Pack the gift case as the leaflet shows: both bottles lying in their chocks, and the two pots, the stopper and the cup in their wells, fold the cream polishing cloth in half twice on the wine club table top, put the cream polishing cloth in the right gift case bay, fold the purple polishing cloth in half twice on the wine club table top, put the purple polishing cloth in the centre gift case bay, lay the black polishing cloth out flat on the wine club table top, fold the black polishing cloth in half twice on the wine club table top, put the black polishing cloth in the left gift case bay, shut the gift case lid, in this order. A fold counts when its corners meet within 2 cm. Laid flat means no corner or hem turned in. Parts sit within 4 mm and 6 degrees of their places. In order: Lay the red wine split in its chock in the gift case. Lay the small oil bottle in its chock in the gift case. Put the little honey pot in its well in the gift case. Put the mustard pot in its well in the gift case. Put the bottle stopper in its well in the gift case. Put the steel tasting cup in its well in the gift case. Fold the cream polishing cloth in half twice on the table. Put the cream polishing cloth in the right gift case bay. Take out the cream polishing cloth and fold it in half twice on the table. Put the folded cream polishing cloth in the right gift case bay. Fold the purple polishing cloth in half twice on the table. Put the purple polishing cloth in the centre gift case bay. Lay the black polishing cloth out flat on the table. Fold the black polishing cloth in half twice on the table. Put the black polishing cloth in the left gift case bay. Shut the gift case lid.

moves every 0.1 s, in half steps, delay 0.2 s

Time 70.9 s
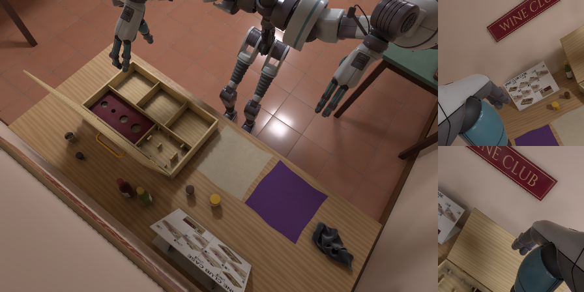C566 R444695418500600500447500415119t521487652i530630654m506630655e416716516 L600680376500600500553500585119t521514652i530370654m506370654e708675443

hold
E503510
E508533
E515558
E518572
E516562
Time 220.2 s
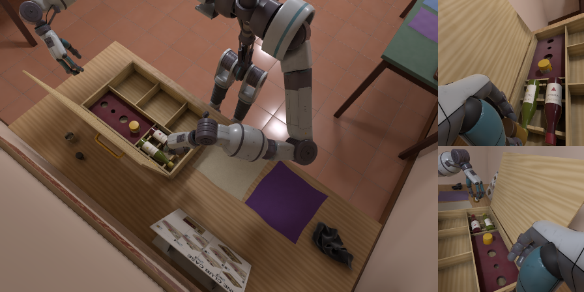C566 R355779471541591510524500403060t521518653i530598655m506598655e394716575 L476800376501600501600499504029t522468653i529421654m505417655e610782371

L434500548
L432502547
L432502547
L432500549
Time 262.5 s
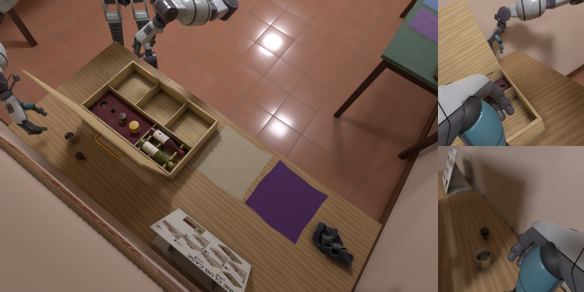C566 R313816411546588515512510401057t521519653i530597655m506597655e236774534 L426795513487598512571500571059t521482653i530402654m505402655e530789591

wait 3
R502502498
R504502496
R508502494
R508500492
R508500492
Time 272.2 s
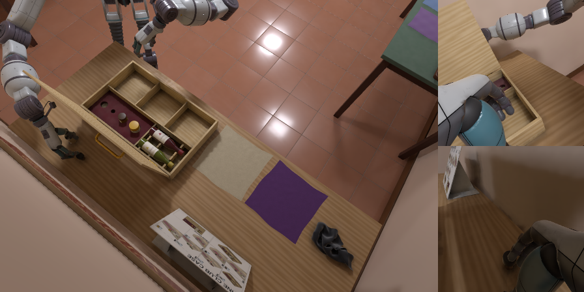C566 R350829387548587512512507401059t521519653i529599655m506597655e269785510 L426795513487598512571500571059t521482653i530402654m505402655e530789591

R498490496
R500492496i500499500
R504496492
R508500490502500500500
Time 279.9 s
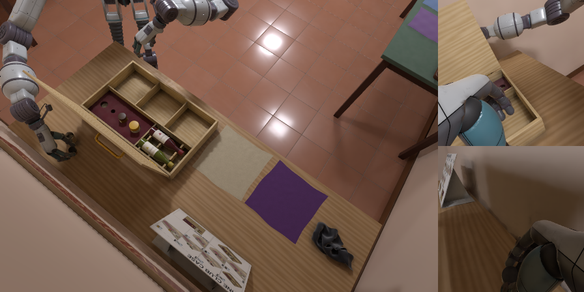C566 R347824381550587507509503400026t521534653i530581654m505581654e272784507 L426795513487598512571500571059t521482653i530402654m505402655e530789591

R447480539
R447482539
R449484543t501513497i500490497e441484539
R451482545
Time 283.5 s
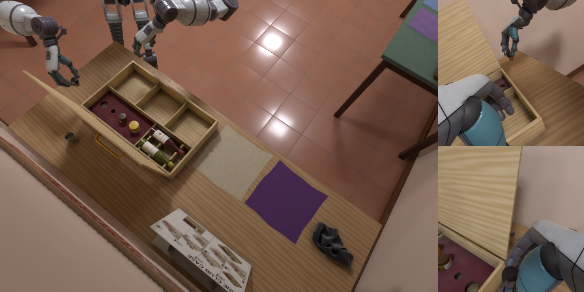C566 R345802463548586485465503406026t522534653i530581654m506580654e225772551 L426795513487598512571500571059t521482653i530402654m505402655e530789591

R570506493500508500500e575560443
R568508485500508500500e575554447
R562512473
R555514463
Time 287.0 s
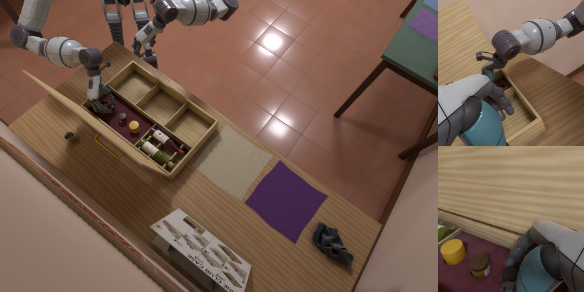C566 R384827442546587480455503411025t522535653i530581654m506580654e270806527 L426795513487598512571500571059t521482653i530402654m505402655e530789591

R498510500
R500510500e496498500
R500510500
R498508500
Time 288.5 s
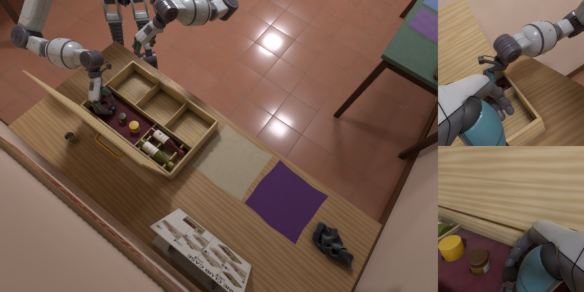C566 R384831442546587480455503411026t522534653i530581654m506580654e269807528 L426795513487598512571500571059t521482653i530402654m505402655e530789591

Rt500499500m500501500
Rt500499500i500501500m500502500
Rt500495500i500506500m500507500
Rt500493500i500508500m500511500
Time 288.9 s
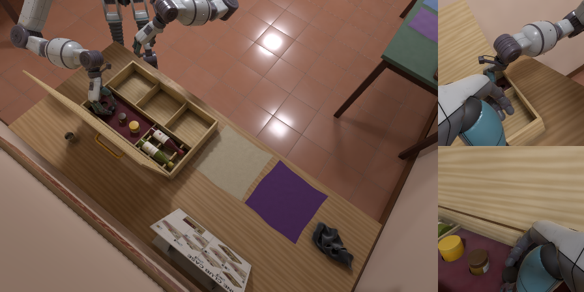C566 R383831442546587480455503411029t522532653i530582655m506581654e269807528 L426795513487598512571500571059t521482653i530402654m505402655e530789591

Rt500494500i500506500m500511500
Rt500497500m500509501
hold
hold
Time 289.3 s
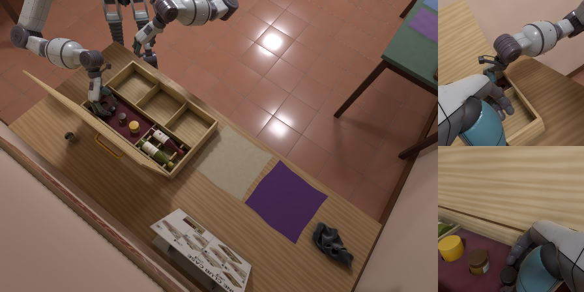C566 R383831442546587480455503411043t521526653i530589655m506590654e269807528 L426795513487598512571500571059t521482653i530402654m505402655e530789591

hold
Rm499501501
Rm499500501
hold
Rm500499500
Rm500499500
hold
R502490502m500498500
R502470502t500499500i500502500m500499500
R500446506
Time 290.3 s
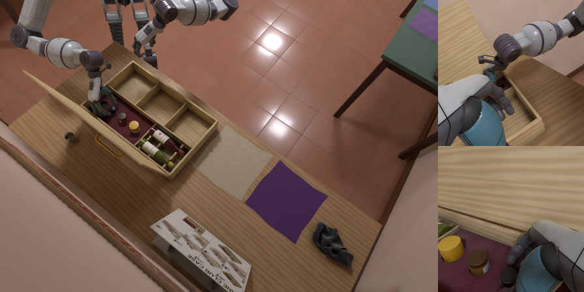C566 R383830442546587480455503411046t521525653i530590655m506593655e269807528 L426795513487598512571500571059t521482653i530402654m505402655e530789591

R494432514i500501500e494478482
R488426522t500498500i500502500m500502500e488474484
R484424526t500499500i499500500m500501500e486474486
R473440532502492502500t500497500i500503500m500503500e466470499
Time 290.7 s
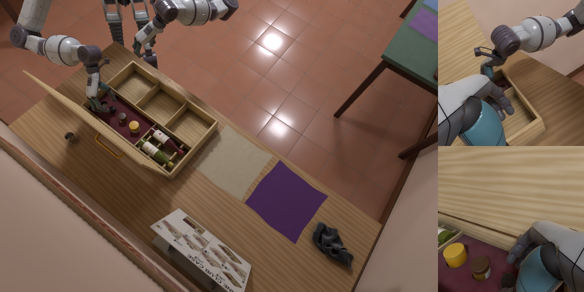C566 R383821444546587480455503411046t521525653i530591655m506591655e269805526 L426795513487598512571500571059t521482653i530402654m505402655e530789591

R455464539502482504500t500499500i499500500m500499500e434464519
R437478543500476506500t500497500i500503500m500503500e411454535
R431482547500474506500t500499500i500501500m500499500e403446546
R433482547502472506500t500497500i500503500m500503500
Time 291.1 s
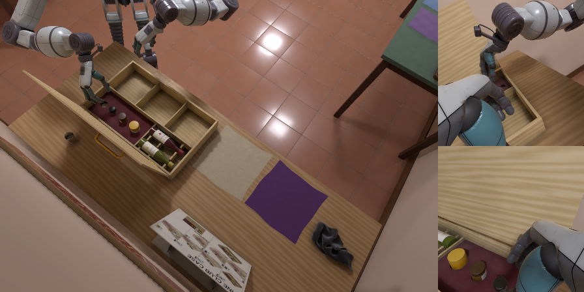C566 R378809450546587482460502408050t521523653i530593655m506594655e262798526 L426795513487598512571500571059t521482653i530402654m505402655e530789591

R437482547502472506500t501500500i501500500m500500499
R437484547502472506500t500497500i500503500m500504500
R433484547500472506500t500500501i500499500m500501500
R431484539500472506500t500497500i500503500m500504500
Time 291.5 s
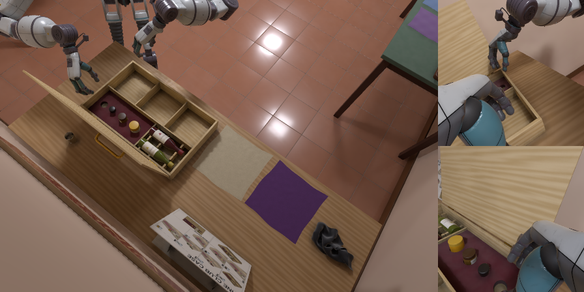C566 R364805460544589490477501403054t521521653i530595655m506595654e243787535 L426795513487598512571501571059t521482653i530402654m505402655e530789591

R428490527500474506500t500499500i500501500m500499500
R426498507500472504500t500497500i500504500m500503500
R422506487498470504500t500500499i500501500m500499500
R420508477496470506500t500497500i500503500m500504500
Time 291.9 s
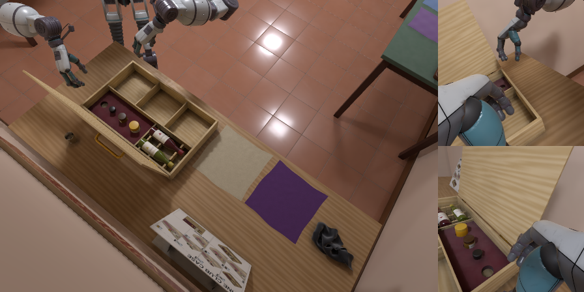C566 R350803469540591498496499400058t521519653i530597655m506598654e226770547 L426795513487598512571501571059t521482653i530402654m505402655e530789591

R422508475496472506500t500500499i500499500m500501500
R424508475496472504500t500496500i500503500m500504500
R424508473496472504500t500499500i499500500m500499500
R424508473496472506500t500496500i500504500m500503500
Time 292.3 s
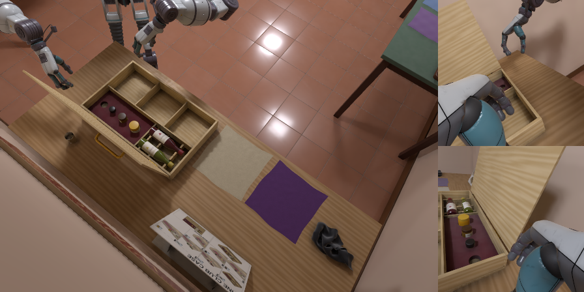C566 R334804466536593504517498402062t521517653i530599655m506599654e216753558 L426795513487598512571500571059t521482653i530402654m505402655e530789591

R424506473496472506500t500500501i500501500m500500501
R431508467496472504500t500497500i500503500m500503500
R441512457496472504500i500502500m500502500
R457518443496472504500
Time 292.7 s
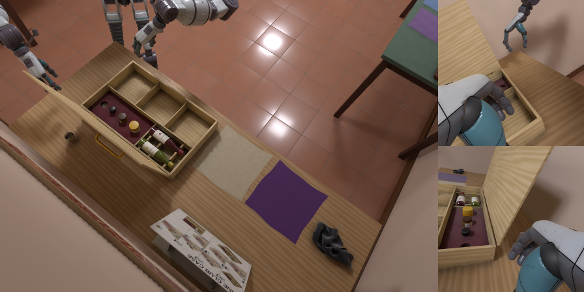C566 R319805461531595508537496407067t521514653i530601655m506601654e212742563 L426795513487598512571500571059t521482653i530402654m505402655e530789591

R473520430494472504500e525560456
R483522424494472502500e535568443
R485522422494472502500
R483522424494472504500
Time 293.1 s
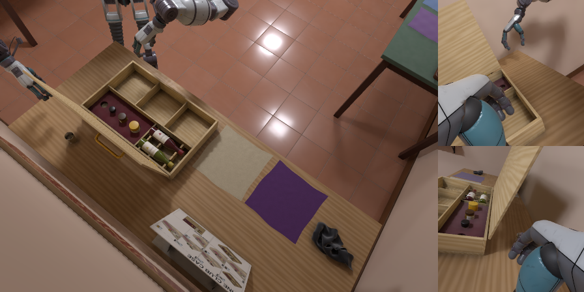C566 R309809450527596511555494417070t521512653i530603655m506603655e215749558 L426795513487598512571500571059t521482653i530402654m505402655e530789591

R481522426494472504500
R493518428496478504500
R515518436498484502500
R537518441498490502500
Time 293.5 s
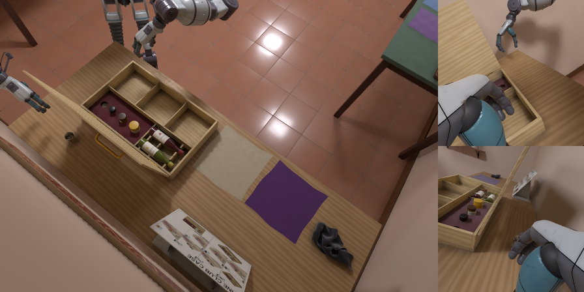C566 R305813435523597512571492430070t521512653i530603655m506603655e224763546 L426795513487598512571500571059t521482653i530402654m505402655e530789591

R553516447
R563514451e549522447
R565514453
R555512459
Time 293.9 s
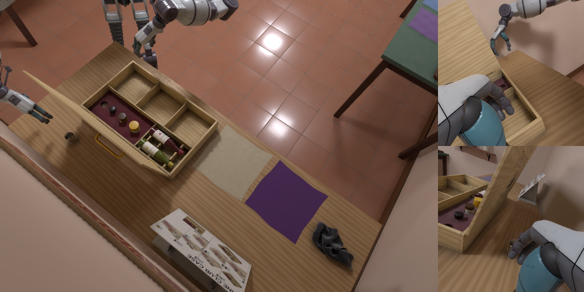C566 R311817422522597513577491436070t521512653i530603655m506603655e236772533 L426795513487598512571500571059t521482653i530402654m505402655e530789591

R542510471
R522508484
hold
hold
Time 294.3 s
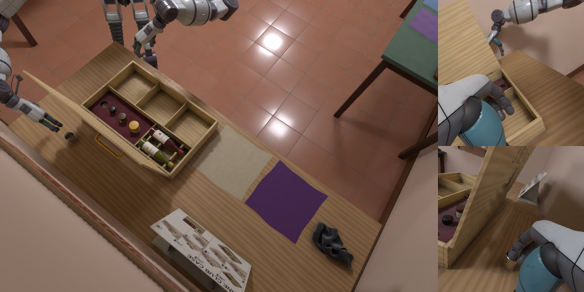C566 R323819414521597514577492436070t521512653i530603655m506603655e245775524 L426795512487598512571500571059t521482653i530402654m505402655e530789591

hold
hold
R502500498
R506500494
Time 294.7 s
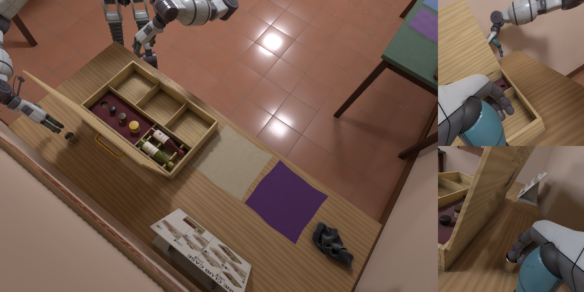C566 R323820413521597513576492436070t521512653i530603655m506603655e246776523 L426795513487598512571500571059t521482653i530402654m505402655e530789591

R510500492
R510500492
R510502494
R510502494
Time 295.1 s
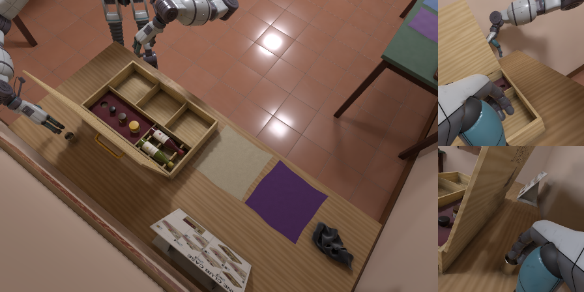C566 R325820412521597513576492436070t521512653i530603655m506603655e247776522 L426795513487598512571500571059t521482653i530402654m505402655e530789591

R510502494
R510500492
R510502492
R510502492
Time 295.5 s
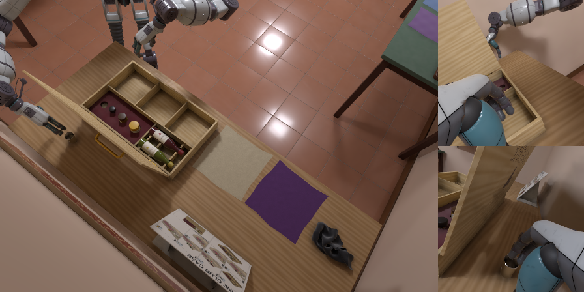C566 R327820410521597513576492436070t521512653i530603655m506603655e249777521 L426795513487598512571500571059t521482653i530402654m505402655e530789591

R510502494
R510500494498500500500
R510500494
R510500494
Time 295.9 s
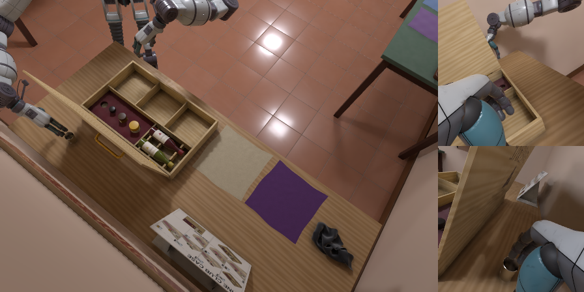C566 R329820409521597513576492436070t521512653i530603655m506603655e251777519 L426795513487598512571500571059t521482653i530402654m505402655e530789591

R510500494
R510502492
R510502492
R510502494
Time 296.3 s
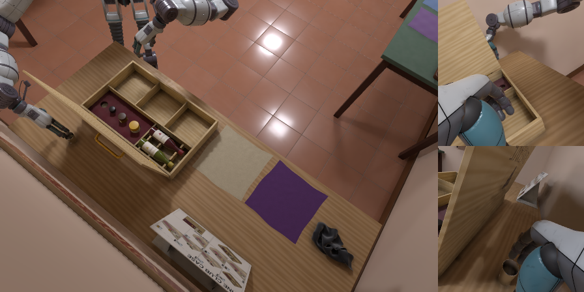C566 R331820408521597512576491436070t521512653i530603655m506603655e252777518 L426795513487598512571500571059t521482653i530402654m505402655e530789591

R510500494
R510500494
R510500492
R510500492
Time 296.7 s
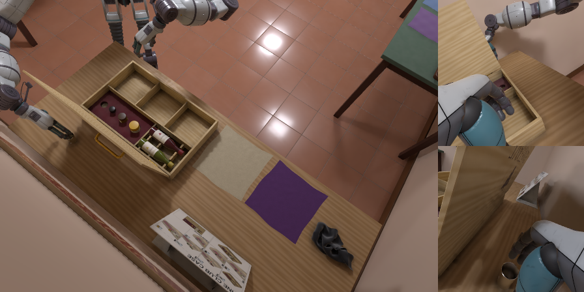C566 R333821406521597512576491436070t521512653i530603655m506603655e254778517 L426795513487598512571500571059t521482653i530402654m505402655e530789591

R510500492
R508502494
R508502494
R508502494
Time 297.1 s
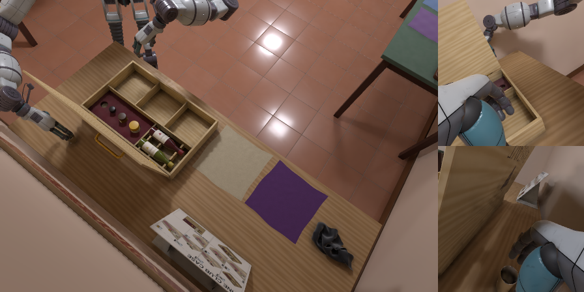C566 R335821404521597512576491436070t521512653i530603655m506603655e256778515 L426795513487598512571500571059t521482653i530402654m505402655e530789591

R510502492
R510504492
R510504494498502502500
R508504494
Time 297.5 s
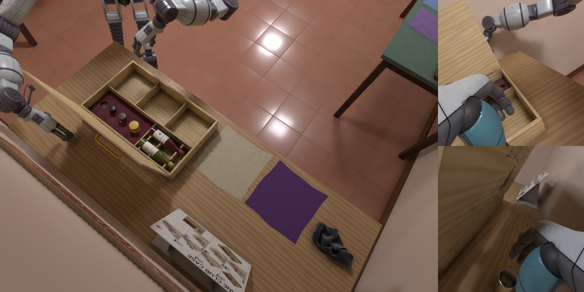C566 R337821403521597512576491436070t521512653i530603655m506603655e258778514 L426795513487598512571500571059t521482653i530402654m505402655e530789591

R508502494500500500500
R508504494
R504508496
R502510498
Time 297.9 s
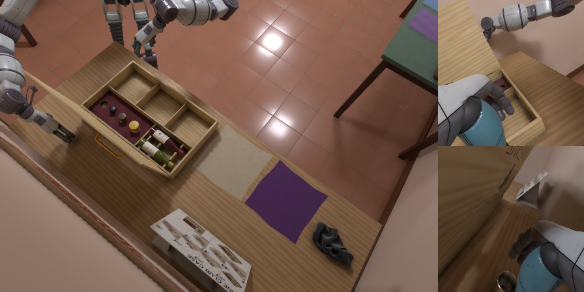C566 R338822402521597512576491436070t521512653i530603655m506603655e260779513 L426795513487598512571500571059t521482653i530402654m505402655e530789591

R500512500
R500512500
R500512500
R500510498
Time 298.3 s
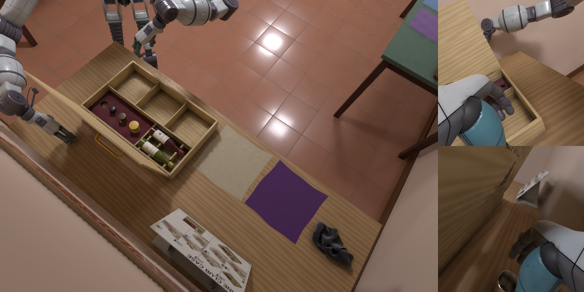C566 R339824401521597512576491436070t521512653i530603655m506603655e261780512 L426795513487598512571500571059t521482653i530402654m505402655e530789591

R500512498
R500512498e498498500
R498512500
R498512498
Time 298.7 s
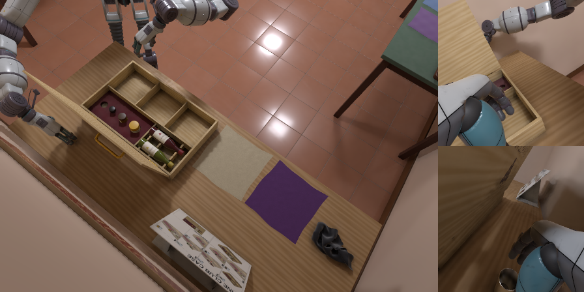C566 R339826401521597512576491436070t521512653i530603655m506603655e262780512 L426795513487598512571500571059t521482653i530402654m505402655e530789591

R500512500
R502512500
R500512498
R500512498
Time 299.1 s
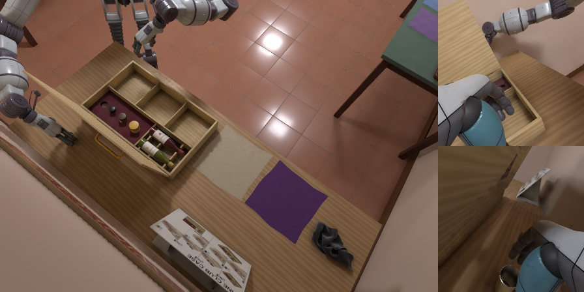C566 R339829401521597512576491436070t521512653i530603655m506603655e262781512 L426795513487598512571500571059t521482653i530402654m505402655e530789591

R500512500
R500512502
R500510502
hold
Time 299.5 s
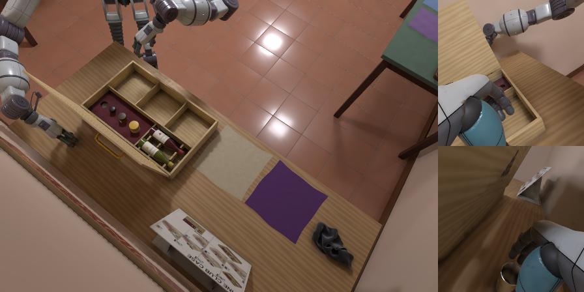C566 R339831401521597512576491436070t521512653i530603655m506603655e262782512 L426795513487598512571500571059t521482653i530402654m505402655e530789591

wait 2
Rt500504500i500497500m500497500
R502500500t501505500i500498500m500499500
Rt500502500i500499500m500499500
Rt500501500i500499500m500499500
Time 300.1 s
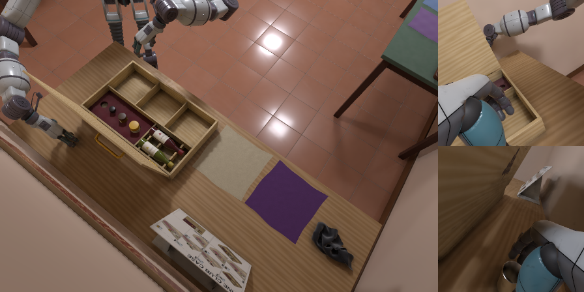C566 R339832401521597512576491436068t521514653i530602655m506602655e262782513 L426795513487598512571500571059t521482653i530402654m505402655e530789591

Rt500505500i500496500m500497500
R502500500t500501500i500499500m500499500
Rt500503500i500496500m500496500
Rt500503500m500498500
Rt500508499i500494499m500496499
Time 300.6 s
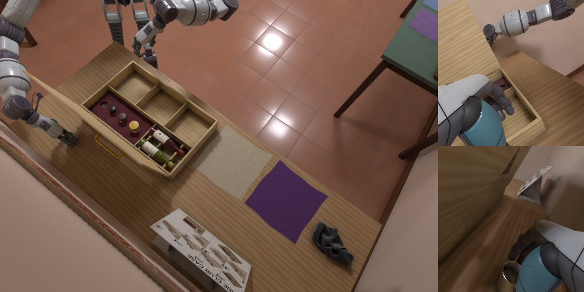C566 R339832401521597512576491436061t521518653i530599655m506600655e262782512 L426795513487598512571500571059t521482653i530402654m505402655e530789591

Rt500501500i500499500m500498500
Rt500503500i500497500m500498500
Rt500498501i500500501
hold
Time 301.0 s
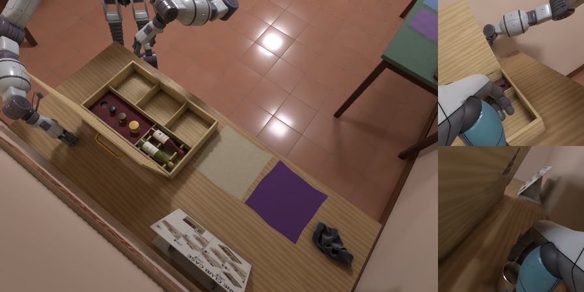C566 R339832401521597512576491436053t521522653i530595654m506596654e262782512 L426795513487598512571500571059t521482653i530402654m505402655e530789591

Rt500505500i500497500m500498500
Rt500501500i500498500m500499500
Rt500503500i500496500m500496500
Rt500502500i500498500m500499500
Rt500507499i500495499m500498500
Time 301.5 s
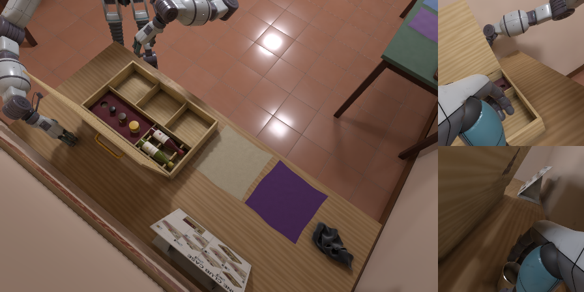C566 R339832401521597512576491436049t522524653i529592655m506594654e262782512 L426795513487598512571500571059t521482653i530402654m505402655e530789591

Rt500502500i500497500m500498500
Rt500504500i500495500m500495500
Ri500496500
Rt500503500i500494500m500495500
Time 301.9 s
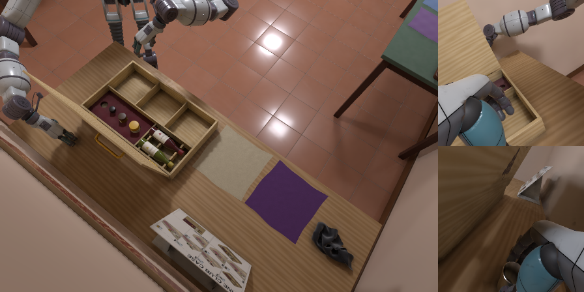C566 R339832401521597512576491436042t522528653i529588655m506592654e262782512 L426795513487598512571500571059t521482653i530402654m505402655e530789591

Rt500499500i501500500m500495500
Rm500495500
Ri500501500m500495500
Rt500505499i500496499m500500499
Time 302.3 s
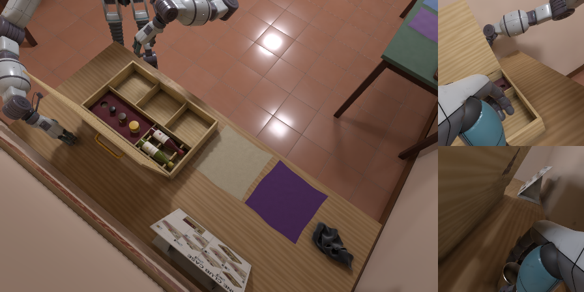C566 R339832401521597512576491436038t521528653i530586655m506586654e262782512 L426795513487598512571500571059t521482653i530402654m505402655e530789591

Rt500510498i499493498m500500499
Rt500512498i500491498m500499499
Ri500493499
Ri500494499m500497499
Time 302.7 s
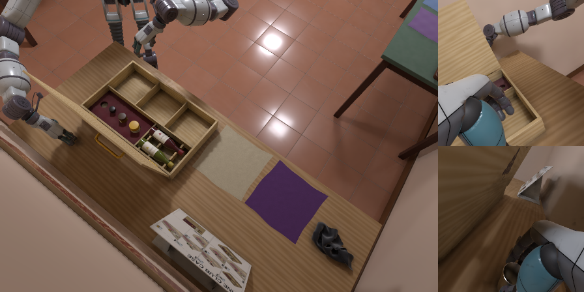C566 R339832401521597512576491436035t521529653i530585654m506585654e262782512 L426795513487598512571500571059t521482653i530402654m505402655e530789591

hold
Rt501509498
hold
R500498502
R494484506
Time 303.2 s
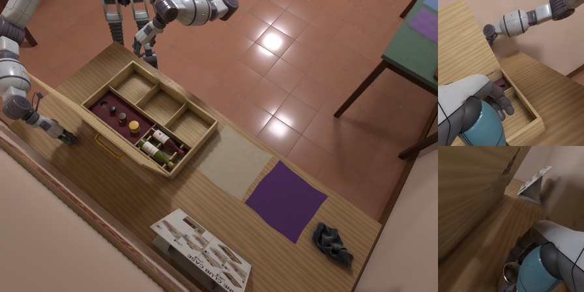C566 R339832401521597512576491436034t521530653i530584654m506585654e262782512 L426795513487598512571500571059t521482653i530402654m505402655e530789591

R486468510
R472460520
R462464531
R455470539
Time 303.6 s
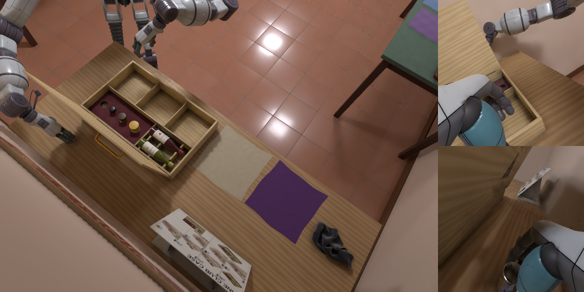C566 R337828402521597511576491436034t521530653i530584654m506585654e260781513 L426795512487598512571500571059t521482653i530402654m505402655e530789591

R451474543t502510498i499493498
R449478545t502512498i499492498m500496499
R449478547t502513498i499491498e445476543
R449480545i500491498
